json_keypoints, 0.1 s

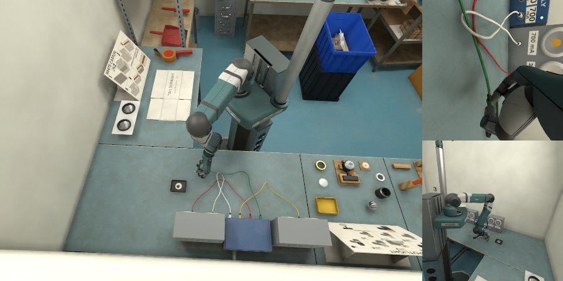R 395 145 42, 60 -28 -75, 33 94 -8, 3, tips 18 34 106, 18 57 108, 7 46 62. Base. Camera 563 559 1267, -25 -40 -88, -85 52 1
{"arm": {"points": [323.2, 178.5, 132.2, 391.5, 134.5, 43.2, 399.2, 155.8, 41.4], "thumb": [18.0, 33.8, 106.4], "index": [18.4, 57.3, 107.9], "middle": [6.8, 45.7, 62.1]}, "base": [0.0, 0.0, 0.000]}

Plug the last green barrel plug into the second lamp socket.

{"arm": {"points": [289.6, 214.6, 137.8, 363.1, 180.4, 48.8, 366.3, 200.0, 46.2], "thumb": [19.0, 44.3, 100.9], "index": [20.4, 47.3, 101.4], "middle": [6.9, 45.7, 62.0]}, "base": [0.1, 0.0, 0.000]}
